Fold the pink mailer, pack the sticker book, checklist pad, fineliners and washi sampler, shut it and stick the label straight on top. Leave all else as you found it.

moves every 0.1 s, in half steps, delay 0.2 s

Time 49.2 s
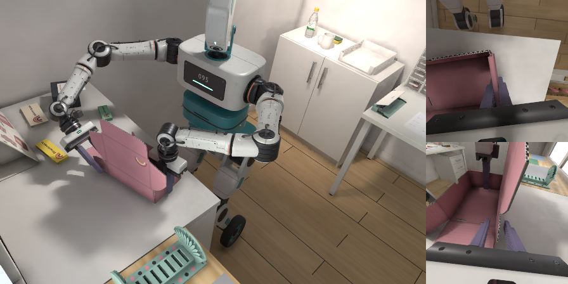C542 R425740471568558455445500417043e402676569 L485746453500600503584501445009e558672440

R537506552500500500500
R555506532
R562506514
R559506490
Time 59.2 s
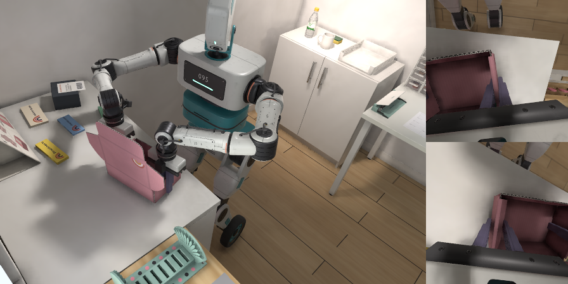C542 R440743480508600494584490446032e411691551 L485746453502600501584499445009e557672441

R495504504501500502490 L500504500502500501500
R490500507499500498490
R490500507499500498490
R493502504501500502490
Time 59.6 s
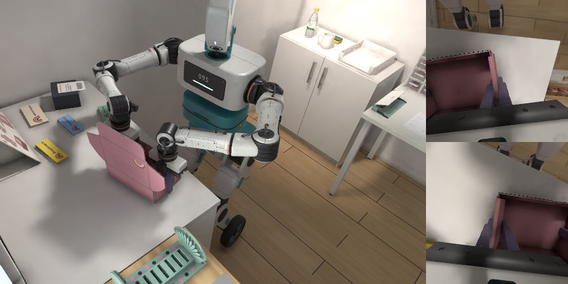C542 R439744481500600499584499446022e411690549 L485746453501600502584501445009e558673440

R496502501502500501492
R498502501502500501493
R501502498500500500495
R501502498500500500495
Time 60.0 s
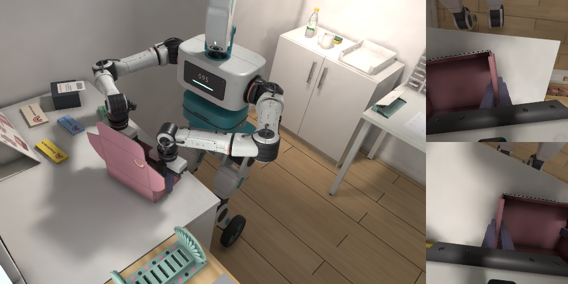C542 R438744482501600499584499446009e411690550 L485746453501600502584501445009e558673440

hold
R501504498500500500505
R501506498
R501512498
R501522498
R501530498
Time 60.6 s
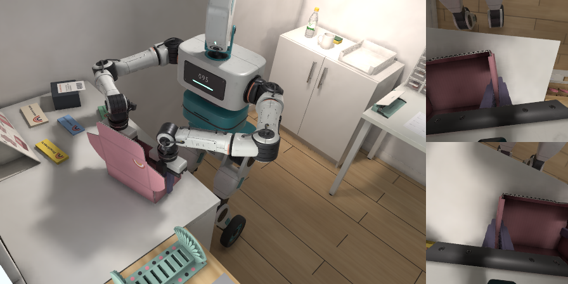C542 R438744482500600499584499446009e411690550 L485746453501600502584501445009e558673440

R501534498
R502532499
hold
hold
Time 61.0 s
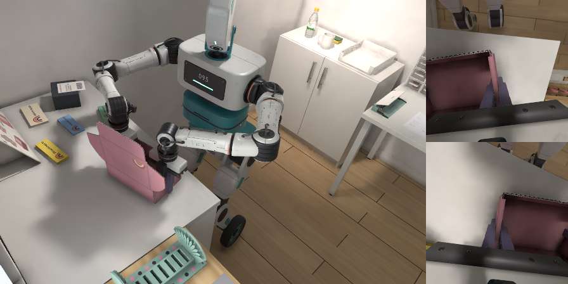C542 R438747481500600498584499446010e411691550 L485746453501600502584501445009e558673440

hold
R502498499502500499521 L500492500502500499521
R502472501 L501474502
R502426501e495444497 L501432502e503464503
R502388506e492402500 L503398503499504502529e508446506
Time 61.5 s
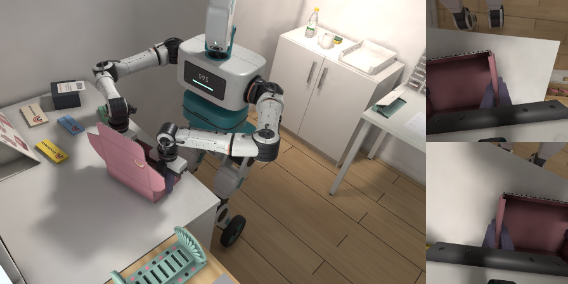C542 R438747481500600499584499446009e411690550 L485746453501600503584501445010e558672440

R493378512e494390510 L502400501500526508500
R481392520500502500540e494402524 L504420501500548515500
R447434540500508500540e481446549 L507430496501560518500
R415476559501520502540e467488574 L508432492501562518500
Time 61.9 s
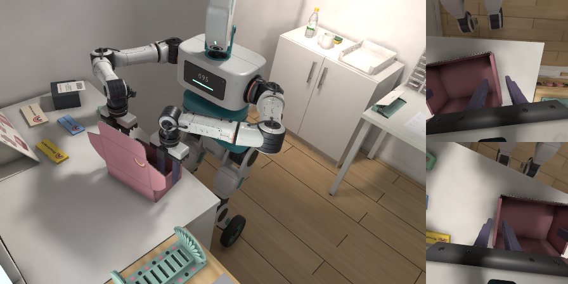C542 R437724483500600499584499446040e410669552 L486726453497600503576504435050e563663441

R399502568502540506529e466504580 L510436485501562518500
R394510567500558508500e473506574 L514438477499562519500
R395508563501566510500e480504568 L520442469499562519500
R394506559501566512500 L522444467499562519500
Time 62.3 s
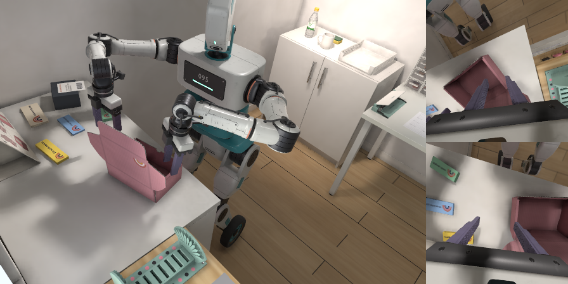C542 R419719496497600499570501428100e403668569 L488712450484598508537513408050e573662441

R393504555501566512500 L518448462501564518500
R394504553499566513500 L510452456501564518500
R392504551499566513500 L496464447500562521500
R390504554501566512500 L479476441499560519500
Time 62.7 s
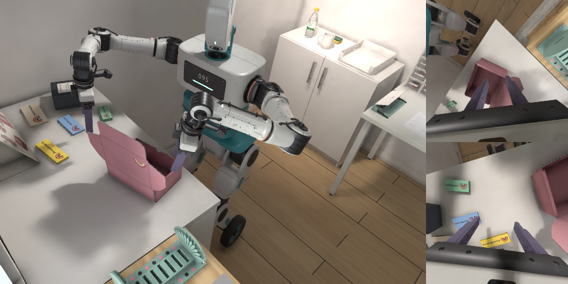C542 R396720509489599503526505404100e400669580 L493700441476595517489515402050e578664440

R390504554501566512500 L464490431498548515500
R390506552499566513500 L455500429499534511500e423488507
R390506552499566513500 L469502455498518507500
R390506552499566513500
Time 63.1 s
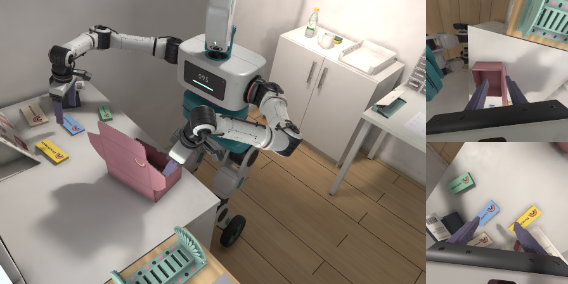C542 R372720520484598510475505403100e400669584 L488695427472592529450512414050e565664441

R391504549499566513500 L499502498
R393506547499562513500
R405530545500540508500 L499502498
R424552540502518506500
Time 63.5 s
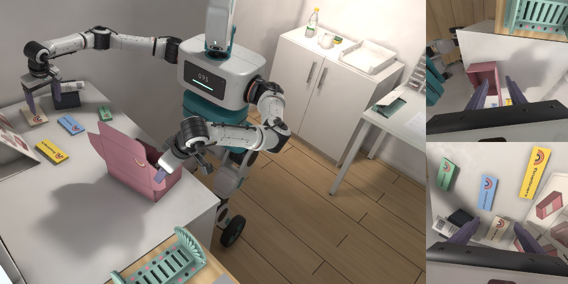C542 R348722531483597518431501427100e401669578 L485695424472591529445510417050e563663441

R455540523501506504500
R483514505
hold
hold
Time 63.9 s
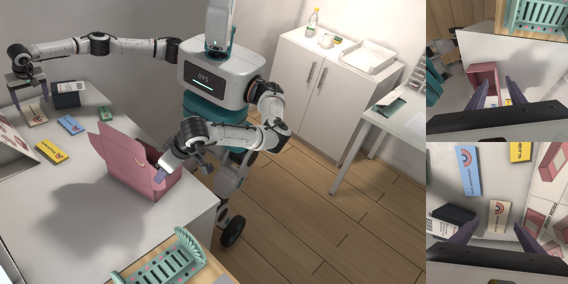C542 R335729539484596521421500439100e401672573 L485696423472592529445510417050e563663441

hold
hold
R501500498
R501500496
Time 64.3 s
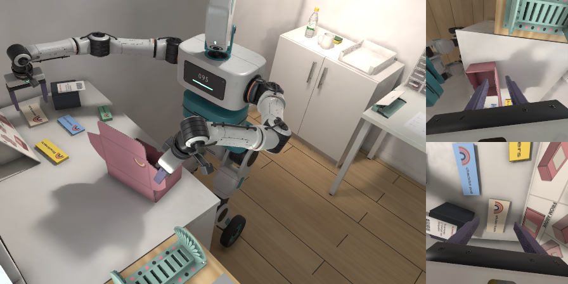C542 R335729538483596521421499438100e401672573 L485696423472592529445510417050e563663441

hold
hold
hold
R493528510
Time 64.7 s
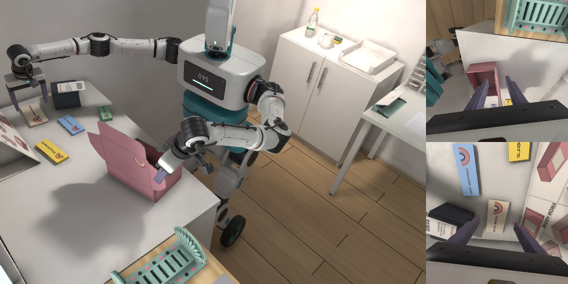C542 R335729538483596521422499438100e401672573 L485696423472592529445510417050e563663441

R485556521
R482566524
R485560519
R489550513
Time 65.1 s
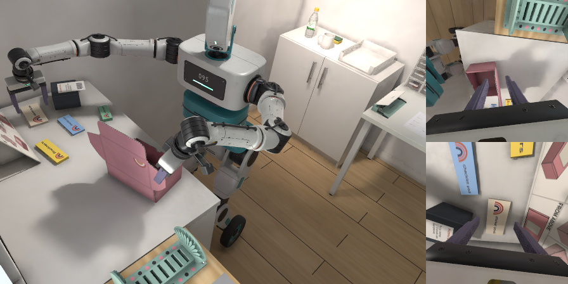C542 R333737541483596521422500438100e401676575 L485696423472592529445510417050e563663441

R494538510
R497520505
hold
R499500498
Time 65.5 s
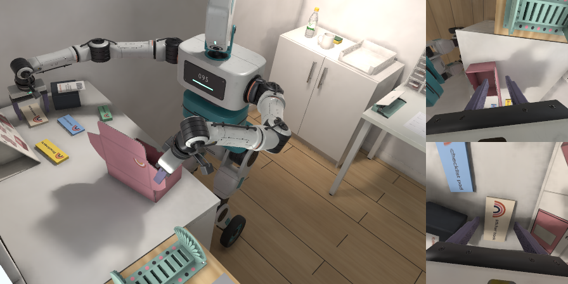C542 R331747544483596521422500438100e400680575 L485696423472592529445510417050e563663441

R499500498500498500460
R500500500500500500460
R500500500500500500460
hold
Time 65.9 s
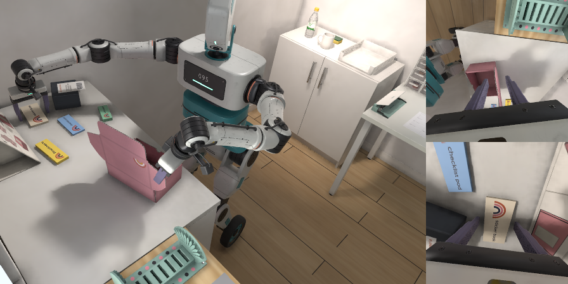C542 R331747543483596521422499437100e400680575 L485696423472592529445510417050e563663441

R500500500
R500500500500500500460
R500500500500500500490
R500500500500500500490
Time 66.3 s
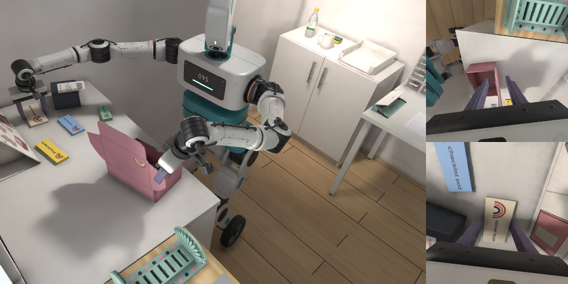C542 R331747543483596521422500438071e400680575 L485696423472592529445510417050e563663441

R500500500500500500490
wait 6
R501500502
hold
hold
hold
R498446501
R503394497
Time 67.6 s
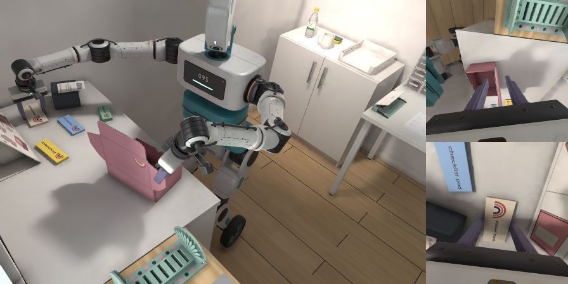C542 R331747544483596520422499438071e400680576 L485696423472592529445510417050e563663441

R529382484500498500500
R556406470501494502500
R584442458500492500500
R606474447499490498500
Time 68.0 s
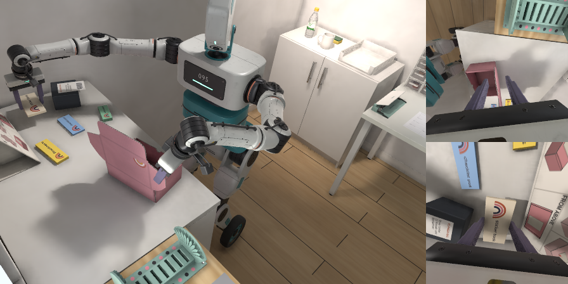C542 R335727541482596520423499436071e400670579 L485696423472592529445510417050e563663441

R617488442501490498500e500490516
R618492440501490498500e502490501
R618494440501490498500e503490489
R616494438499488498500e505476482
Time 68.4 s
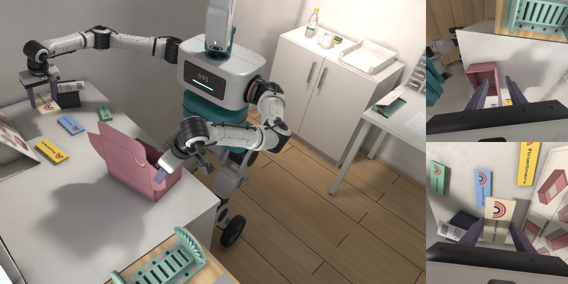C542 R357721530480596519428498431071e400668584 L485696423472592529445510417050e562663441

R618494438499488496500e510462468
R618494438499490496500e514458461
R618496438499490498500e516466454
R616496440499490498500e522464444
